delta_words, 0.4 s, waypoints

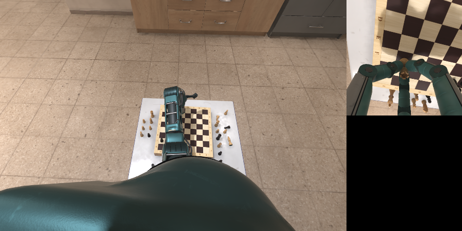R 22 769 494, 0 100 0, -36 1 -93, 6, tips 0 -11 151, 10 6 152, -9 5 152. Camera 1264, 0 86 51, 100 0 0

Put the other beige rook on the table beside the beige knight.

R left 63 up 10 near 63 cw 5 close 6t500508496i489494494m511494494
